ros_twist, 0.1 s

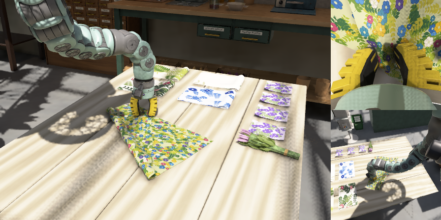R 560 155 15, 0 2 -100, -93 37 0, 25. Camera 233 -797 513, 35 83 -44, 92 -39 2

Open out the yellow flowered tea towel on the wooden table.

twist: {linear: {x: -0.021, y: 0.008, z: -0.009}, angular: {x: 0.00, y: 0.00, z: 0.00}}
gripper: {position: 0.015}
